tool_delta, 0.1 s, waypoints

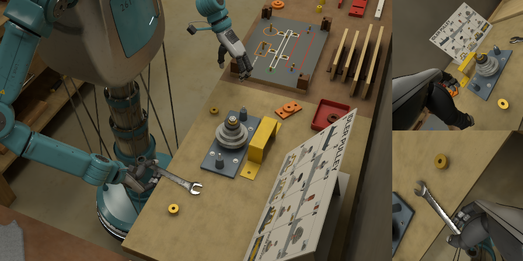R -166 1034 775, 60 24 76, 5 94 -33, 27, tips 16 26 124, 24 68 125, 6 68 125. L 79 886 1044, -1 100 0, -73 0 69, 72, tips 15 -3 124, 24 -90 125, 6 -90 125. Base. Camera 1899, -3 74 67, 100 4 0

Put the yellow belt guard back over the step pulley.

R498496470500501499501t501501499i500501500m500501500 L515472500500500500490t500495500i500505500m500505500 B500500500
